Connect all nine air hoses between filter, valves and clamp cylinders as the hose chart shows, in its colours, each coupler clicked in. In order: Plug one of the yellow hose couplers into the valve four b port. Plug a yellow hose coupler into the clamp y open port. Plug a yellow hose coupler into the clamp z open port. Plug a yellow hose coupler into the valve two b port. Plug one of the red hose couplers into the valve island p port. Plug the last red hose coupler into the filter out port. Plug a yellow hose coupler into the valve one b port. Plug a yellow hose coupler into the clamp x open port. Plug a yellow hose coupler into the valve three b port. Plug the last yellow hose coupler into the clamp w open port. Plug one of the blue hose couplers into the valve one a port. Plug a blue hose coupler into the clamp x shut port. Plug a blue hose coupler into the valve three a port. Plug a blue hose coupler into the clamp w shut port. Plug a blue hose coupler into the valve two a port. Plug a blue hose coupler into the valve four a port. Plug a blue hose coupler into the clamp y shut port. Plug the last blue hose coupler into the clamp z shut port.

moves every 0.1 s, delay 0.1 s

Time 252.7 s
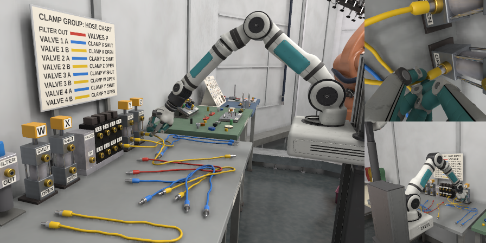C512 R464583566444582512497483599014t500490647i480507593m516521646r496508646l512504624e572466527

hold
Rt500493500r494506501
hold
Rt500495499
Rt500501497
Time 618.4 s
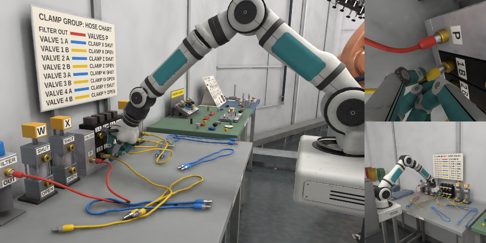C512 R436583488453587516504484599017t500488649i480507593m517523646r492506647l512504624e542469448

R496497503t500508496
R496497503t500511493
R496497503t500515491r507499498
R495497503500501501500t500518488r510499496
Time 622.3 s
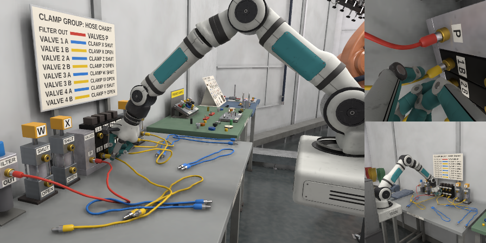C512 R437583488454587514503485599023t500486646i480507593m517523646r491513647l512504624e543468448

Rt500506500r505493499
hold
R501499500r505493498
hold
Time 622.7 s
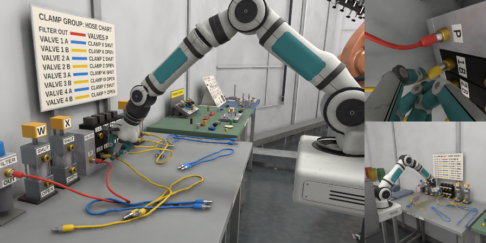C512 R437583488454587514503485599017t500489647i480507593m517523646r494508647l512504624e543468448

hold
hold
Rr502497499
Rt500504498
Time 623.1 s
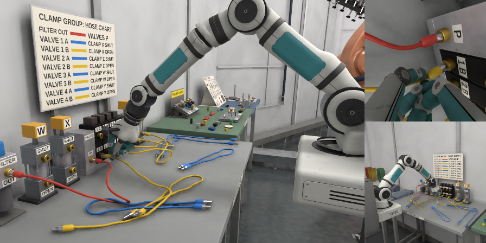C512 R437583488454587514503485599016t500489648i480507593m517523646r495508646l512504624e543468448

hold
Rt500505497
hold
hold
R500499501
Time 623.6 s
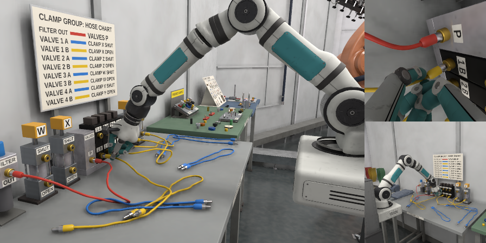C512 R437583488454587514503485599016t500489648i480507593m517523646r495507647l512504624e543468448

hold
R499499502
R498498502
R497498502
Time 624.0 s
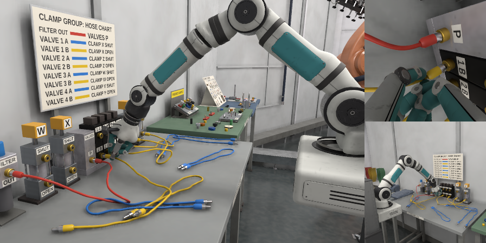C512 R437583488454588514503485599016t500489648i480507593m517523646r495506647l512504624e543468449

R496498502
R496499502
R496499502
R496499502t500507496
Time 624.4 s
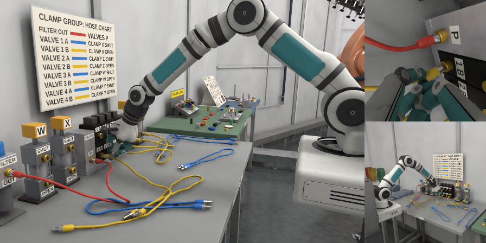C512 R436583488454588514503485599016t500489647i480507593m517523646r492505646l512504624e542469449

R496499503t500512492
Rt500514491
Rt500516490r509501498
R497498502t500518488r509501498
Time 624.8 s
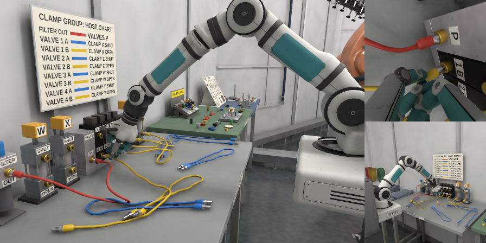C512 R436583488454588514502485599015t500492646i480507593m517523646r491505647l512504624e542470449

Rt500518488r507500498
Rt500515490r511499496
R497498504t500511492r517497494
R496499505t500507494r513497495
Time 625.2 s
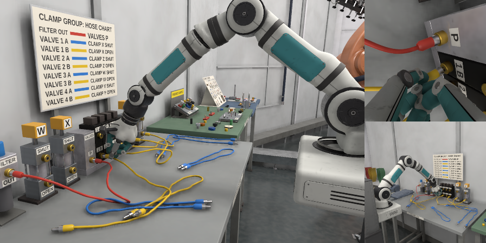C512 R436583488454588514502485599014t500495644i480507593m517523646r491507647l512504624e542470449

R495499505t500504496r518496493
R494499505t500502497r519496492
R493499505r519496492
R492498505t500504496r519495490
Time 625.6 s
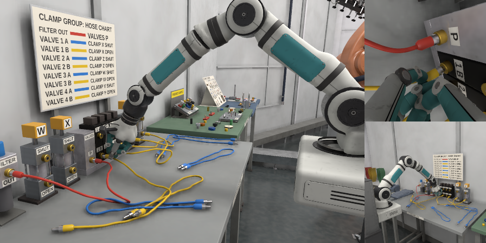C512 R435583489455588514502486599014t500492644i480507593m517523646r493504646l512504624e541470449

R492498505t500508494r519494489
Rt500511492
hold
Rt500509496r504502499
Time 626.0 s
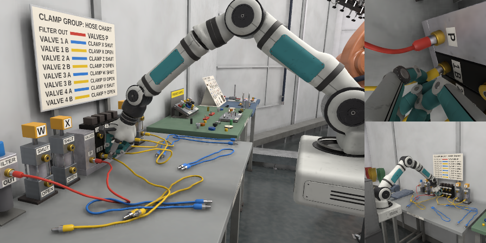C512 R434583489455588514502486599014t500492643i480507593m517523646r493504646l512504624e541471449

Rt500515491r507502499
Rt500521486r511503498
R495499505t500522484r515502497
R495499505t500523483r517499495
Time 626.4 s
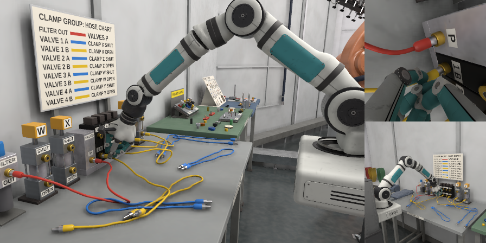C512 R434583488455588514502486599013t500495643i480507593m517523646r492507647l512504624e541471449

R497498505r518497494
R499499504
R500499504
R501499504
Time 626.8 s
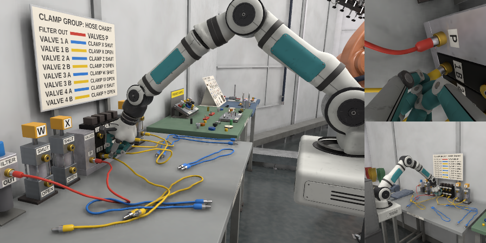C512 R435583488454588514502486599011t500499642i480507593m517523646r495509648l512504624e542470449

R502500504t500496500r503493495
R504502501t500493501r497490496
Rt500494503r496491497
Rr498495498
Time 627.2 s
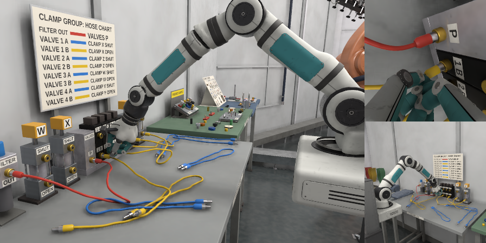C512 R436583489454587514503485599010t500498640i480507593m517523646r498509647l512504624e542469449

hold
hold
Rt500498502
hold
hold
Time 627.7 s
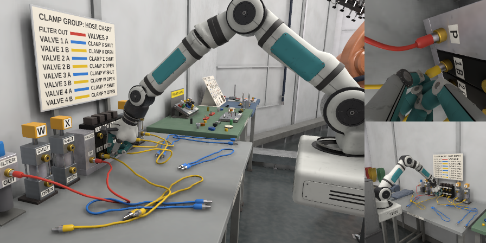C512 R436583489454587515503485599010t500499640i480507593m517523646r497509647l512504624e542469449

Rt500497503
hold
Rt500496503
Rt500496504
hold
